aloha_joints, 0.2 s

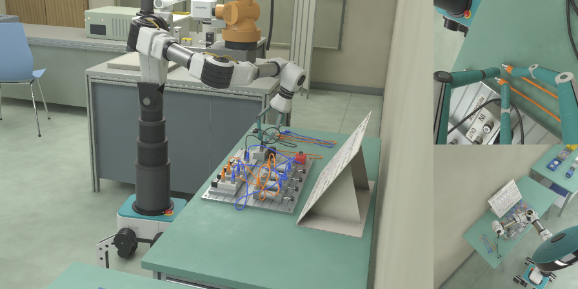R joints 79 34 -88 96 97 -93 69, 514 -118 46, -35 4 -94, 93 -12 -35, 20, tips 0 -16 199, 14 8 199, -14 8 199. Torso joints 342. Base. Camera 684 -2142 787, -17 92 -36, 98 19 3
[1.384, 0.602, -1.534, 1.675, 1.697, -1.630, 1.204, 0.11, 0.000, -0.016, 0.199, 0.014, 0.008, 0.199, -0.014, 0.008, 0.199, 0.342, 0.000, 0.000, 0.000]

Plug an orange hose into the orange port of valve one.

[1.367, 0.651, -1.537, 1.696, 1.677, -1.618, 1.172, 0.11, 0.000, -0.016, 0.199, 0.014, 0.009, 0.199, -0.015, 0.008, 0.199, 0.342, 0.000, 0.000, 0.000]
